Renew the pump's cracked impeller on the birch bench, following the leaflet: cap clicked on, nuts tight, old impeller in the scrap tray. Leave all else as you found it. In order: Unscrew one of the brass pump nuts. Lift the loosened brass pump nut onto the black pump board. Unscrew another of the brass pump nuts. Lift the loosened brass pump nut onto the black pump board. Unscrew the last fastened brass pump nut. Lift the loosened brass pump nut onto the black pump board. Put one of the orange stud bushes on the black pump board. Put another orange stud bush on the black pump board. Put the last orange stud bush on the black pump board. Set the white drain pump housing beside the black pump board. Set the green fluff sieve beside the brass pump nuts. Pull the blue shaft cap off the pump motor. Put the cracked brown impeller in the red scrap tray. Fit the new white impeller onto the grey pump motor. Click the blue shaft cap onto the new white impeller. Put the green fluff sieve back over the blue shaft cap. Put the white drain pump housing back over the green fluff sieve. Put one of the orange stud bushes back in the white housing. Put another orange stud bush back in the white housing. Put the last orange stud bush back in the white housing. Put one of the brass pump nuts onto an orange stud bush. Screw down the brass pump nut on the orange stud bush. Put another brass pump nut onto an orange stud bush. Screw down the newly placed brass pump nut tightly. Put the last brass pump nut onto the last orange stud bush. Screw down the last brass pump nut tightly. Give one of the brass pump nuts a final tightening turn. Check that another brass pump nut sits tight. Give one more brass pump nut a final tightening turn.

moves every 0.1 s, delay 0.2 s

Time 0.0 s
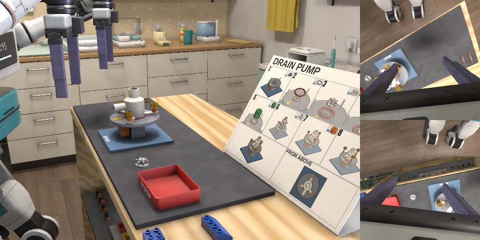C519 R434554462498600500492500600128e407520402 L439554543498600500495500600128e410510608

hold
L500500499500501500500
L501501497500502500495e499496498
L503503494500505500500e499493496
L504503490500509500495e500491493
L505505487500512500500
L507506484500514500494
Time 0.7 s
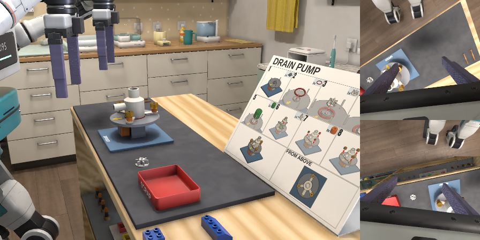C519 R433554462498600500492500600128e407520402 L440555542497600500501500600118e410508607

L508507482500516500500e507502484
L508507482500517500494
L508506482500517499500
L508507481499517499494
L508507481499517500500
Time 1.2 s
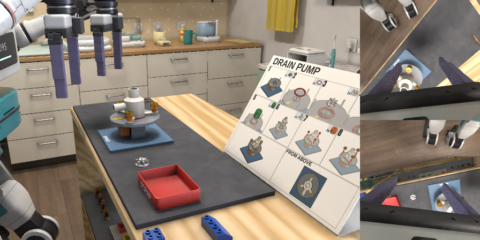C519 R433554462498600500492500600128e407520402 L444558533497600501531500595106e413508599

L508507482500517500495
L508508482500517499500
L509507482500516499496
L508506484500514500500
L506505487500512500500
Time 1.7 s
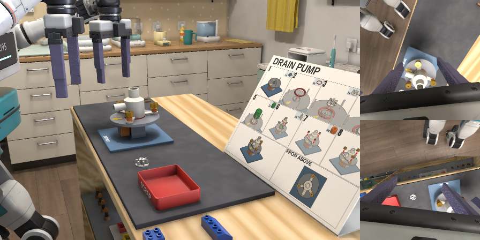C519 R434554462499600500492500600128e407520402 L448562524498600502560500580091e417511589

L504504490500509499500
L503503493500506499500
hold
L501501499500500500503
L500500500
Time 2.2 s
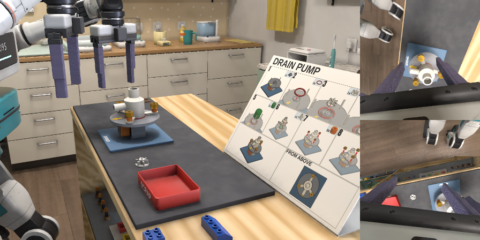C519 R433554462498600500492500600128e407520402 L451565518499600502574499568091e419513582

hold
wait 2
L500500500500500500496
hold
hold
L500502500500501500490
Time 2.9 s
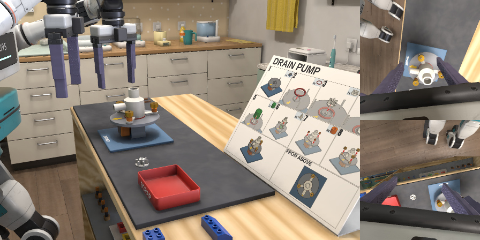C519 R434554462498600500492500600128e407520402 L451565518499600502573499568094e419513582

L500504500500502500477
L501508500500502500500
L501512500499503500475
L502516500499504500500
L502519500500504500489
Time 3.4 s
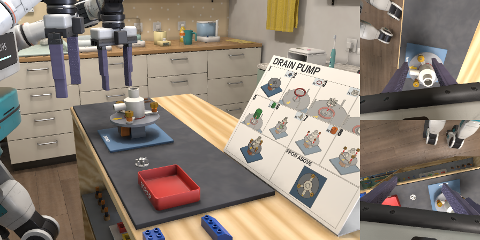C519 R433554462498600500492500600128e407520402 L451567518499600502575500566057e419514582

L501520501500503500500
L500519501500502500500
L500517501
L501514501
L501510500
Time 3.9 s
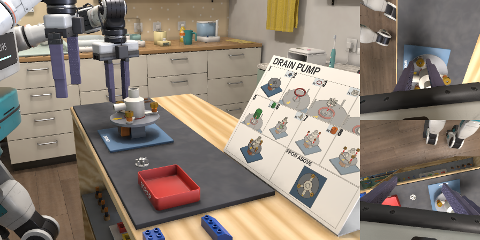C519 R434554462498600500492500600128e407520402 L452578519499600502579500561035e421520584

L500506500
hold
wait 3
L500499501500500500465
hold
hold
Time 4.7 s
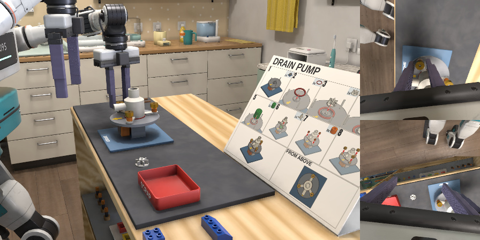C519 R434554462498600500492500600128e407520402 L452582519499600502579500561035e421522585

hold
hold
hold
hold
hold
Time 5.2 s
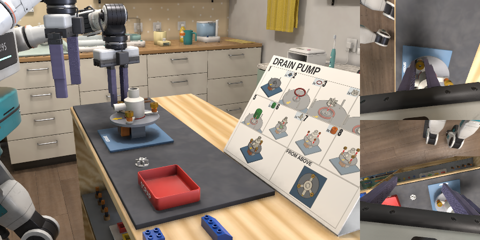C519 R433554462498600500492500600128e407520402 L452581519499600502579500562023e421522585

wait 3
L501500500500497500500
L501500500500494500500e499495500
L500500500500490500500
L500500500500486500500
L500499500500483500500
L500499500500482500500
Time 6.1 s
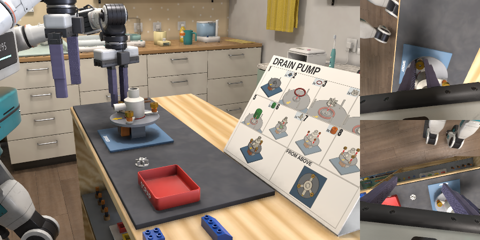C519 R434554462499600500492500600128e407520402 L452581519498600502571500570023e421521585

L500499500500482500500
L500499500500482500500
L500500500500485500500
L501500500500490500500
L501500501500495500500
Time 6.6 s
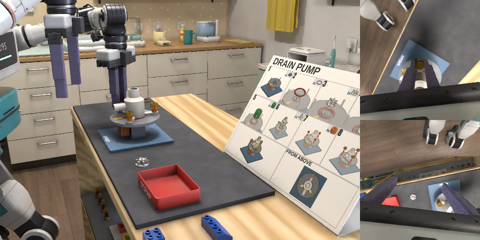C519 R434554462498600500492500600128e407520402 L452581518498600501544500590022e421520585

hold
hold
L501500500500496500500
L501500500500491500500
L501499500500484500500
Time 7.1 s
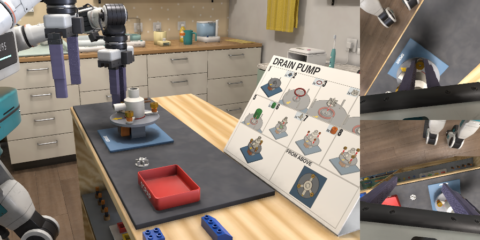C519 R433554462498600500492500600128e407520402 L452581517498600501537500593022e421520585

L501499500500477500500
L501499500500468500500
L501499500500461500500
L501499500500459500500
L501499500500458500500
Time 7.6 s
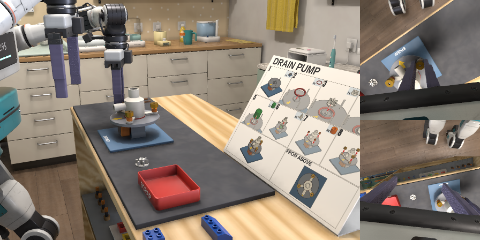C519 R433554462498600500492500600128e407520402 L452581516497600500493500600022e421519585

L500499501500456500500e498491499
L500499501500456500500
L500499501501457500500
L500499501501457500500
L500499501500457500500
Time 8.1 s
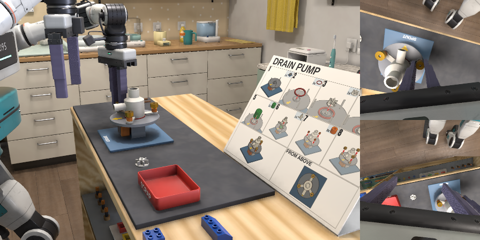C519 R434554462498600500492500600128e407520402 L454581515498600498423500563022e420516585

L500499501500457500500
L500499501501457500500
L500499501501457500500
L500499501500457500500
L499499501500457500500e496490498
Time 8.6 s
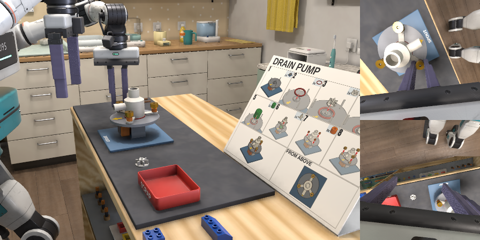C519 R434554462498600500492500600128e407520402 L456581516500600497401500486022e419513584

L499499501500457500500
L499499501500457500500
L499499501500457500500
L499499501500457500500
L499499501500457501500
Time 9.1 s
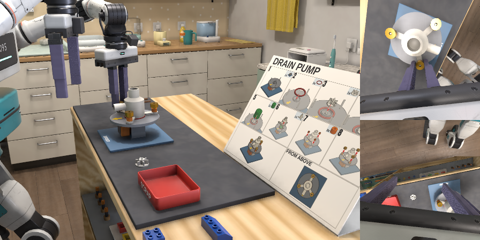C519 R434554462498600500492500600128e407520402 L458581518502600498444500417022e417509583

L499499501500457501500
L499499501500457500500
L499498501500457500500e496488496
L499498500500457500500
L499498500500457500500
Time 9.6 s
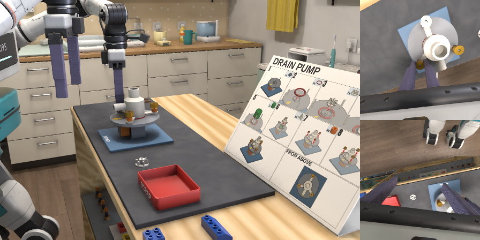C519 R434554462498600500492500600128e407520402 L457581520503600500524499403022e416505582

L499498500500457500500
L499498500500457500500
L499498500500458500500
L499498499500460500500
L499498499500466500500
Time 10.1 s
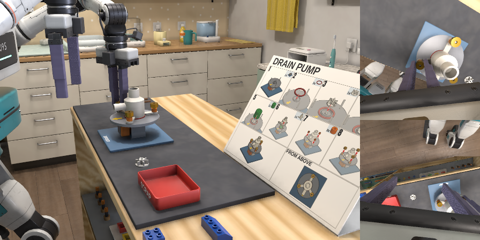C519 R434554462498600500492500600128e407520402 L455581521502600502588500452022e413500580

L500498499500473500500
L500498499500481500500
L500498499500489500500
L500498499500495500500
hold
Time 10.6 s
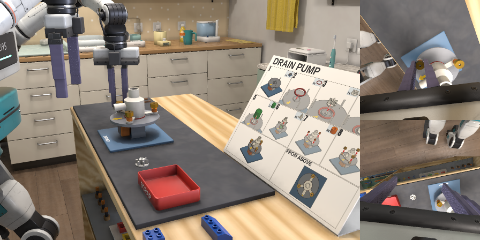C519 R434554462498600500492500600128e407520402 L453581520500600503600500503022e412496578

hold
hold
L500497499
L500496499
L500495499
hold
hold
L500497499
L500498499500500500515
L500498499500500500509
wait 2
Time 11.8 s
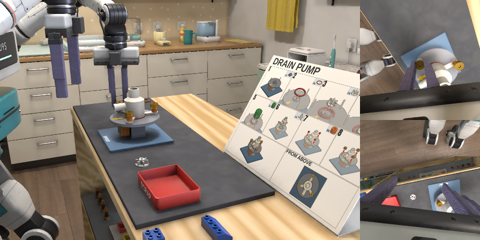C519 R434554462498600500492500600128e407520402 L453581520500600503600500505022e411496577

hold
L500502501
L500501501500501500500
L499501501500504500500e499499500
L499501501500509500500
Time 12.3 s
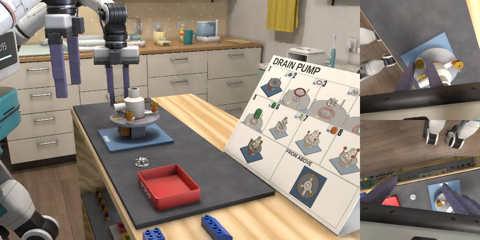C519 R434554462498600500492500600128e407520402 L453581520500600503600499505031e411496577

L500500500500518500500
L500500500500526501500
L500500500500535501500
L501500500500542500500
L500500500500546500500
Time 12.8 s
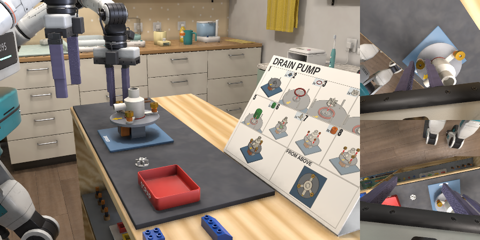C519 R434554462498600500492500600128e407520402 L454581521500600502596500472031e412498578

L500500500500547500500
L500500500500548500500
L500500500500548500500
L500500500499548500500e503506504
L500500500499548500500
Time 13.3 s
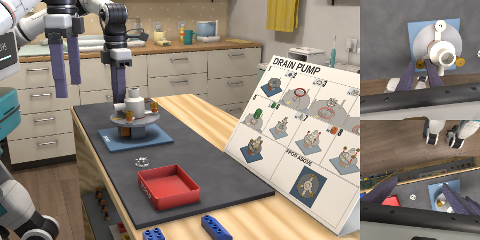C519 R434554462498600500492500600128e407520402 L456581520502600501537500407031e415503581

L500500500500547500500
L500501500500547500500
L500500500500548500500
L500500500500548500500
L500500500500548500500
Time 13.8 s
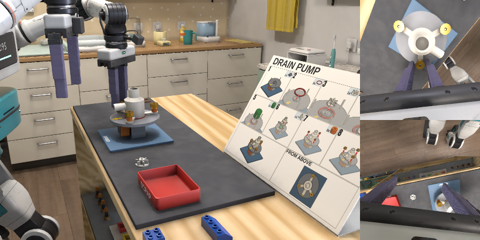C519 R434554462498600500492500600128e407520402 L457581518502600499449500414031e417508583

L500500500500548500500
L500500500500548500500
L500500500500548500500e501504501
L500500500500547500500
L500500500500547500500
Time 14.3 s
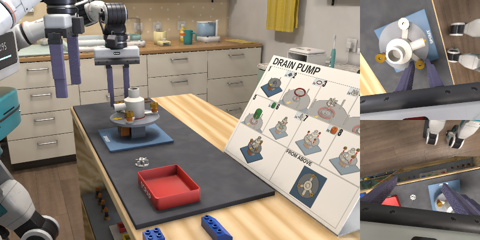C519 R434554462498600500492500600128e407520402 L456581516500600498401500489031e419513584

L500500500500548500500
L500500500500548500500
L500500500500548500500
L500500500500548500500
L500501500500548500500
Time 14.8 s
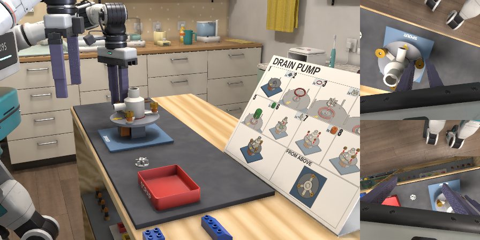C519 R434554462498600500492500600128e407520402 L454581515498600498431500573031e420516585

L500500500500548500500e501502499
L500500500501547500500
L500500500500547500500
L499501499500547500500
L500500500500545500500
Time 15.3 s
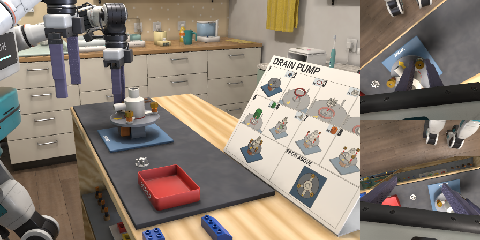C519 R433554462498600500492500600128e407520402 L452581517498600501516500599031e420519585

L499500500500538500500
L500500500500530500500
L500500500500521500500
L500500499500513500500
hold
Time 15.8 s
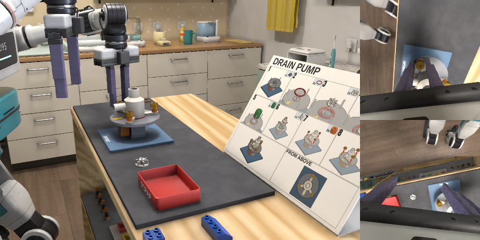C519 R434554462498600500492500600128e407520402 L452581519498600502577500563031e421521585

hold
L500500500500500500469
hold
hold
hold
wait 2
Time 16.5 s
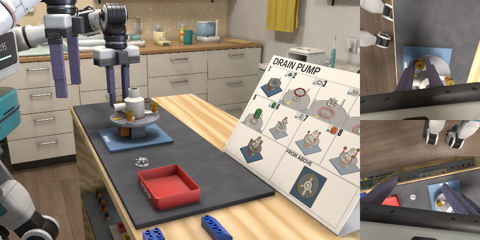C519 R434554462498600500492500600128e407520402 L452581519498600502582500557026e421522585

hold
L499500500500497500500
L499500500500492500500
L499500500500484500500
L500500500500476500500
L500499500500468500500
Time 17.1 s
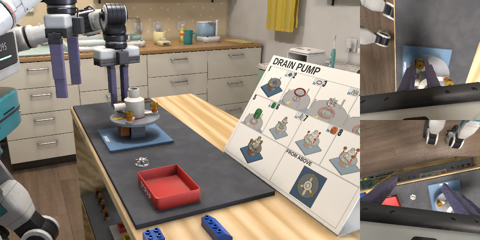C519 R434554462498600500492500600128e407520402 L452581519498600502579500562024e421522585

L500499500500462500500e498492500
L500498500500459500500
L500498501500458500500
L500498501500457500500
L500497501500457500500
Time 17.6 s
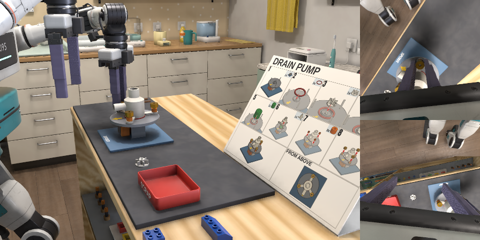C519 R434554462498600500492500600128e407520402 L452581517498600501527500596024e421519585

L500497501500457500500
L500497501500457500500
L500497501500457500500
L500497501500457500500
L500497501500457500500
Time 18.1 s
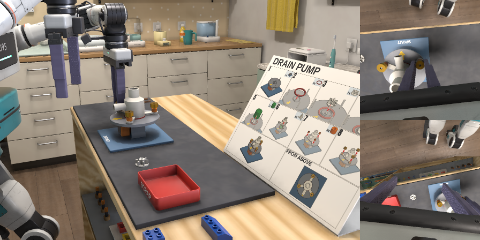C519 R434554462498600500492500600128e407520402 L453581515498600499448500585024e420517585

L500497501500457500500e497490498
L500497501500457500500
L500497501500457500500
L500496501500458500500
L500496500500460500500
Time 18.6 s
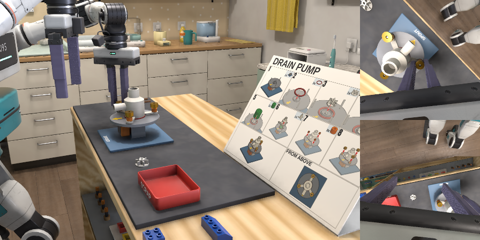C519 R434554462498600500492500600128e407520402 L456581515499600497402500519024e419514584

L500496501500466500500
L500496501500473500500
L500497501501481500500
L500497501500489500500
L500497501500495500500
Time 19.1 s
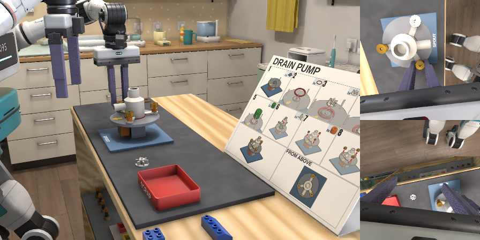C519 R434554462498600500492500600128e407520402 L457581516501600497412500452024e418511584

hold
hold
L500497501500496500500
L499497501500492500500
L499497501500485500500
